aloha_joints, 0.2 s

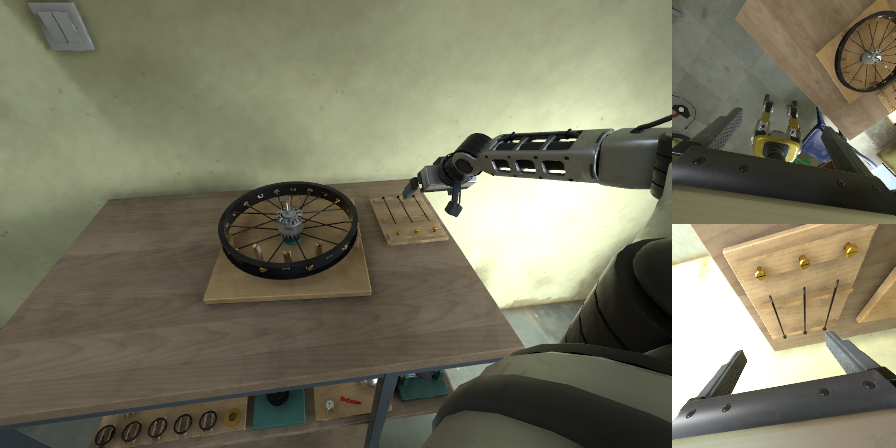R joints 85 90 -107 83 67 -35 -140, 445 -637 95, 53 -31 -79, 51 86 0, 110. L joints 135 11 -91 62 -52 116 -120, 401 48 510, 0 0 -100, 0 -100 0, 110. Torso joints 479. Base. Head -39 39. Camera 106 -54 503, 60 -49 -63, -63 -77 0
[2.361, 0.193, -1.590, 1.083, -0.902, 2.019, -2.099, 1.00, 1.480, 1.563, -1.861, 1.451, 1.177, -0.617, -2.441, 1.00, 0.479, 0.000, 0.000, 0.000, -0.686, 0.681]

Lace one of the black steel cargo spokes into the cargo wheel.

[2.360, 0.193, -1.590, 1.083, -0.902, 2.020, -2.099, 1.00, 1.479, 1.560, -1.861, 1.447, 1.179, -0.615, -2.443, 1.00, 0.479, 0.000, 0.000, 0.000, -0.684, 0.680]
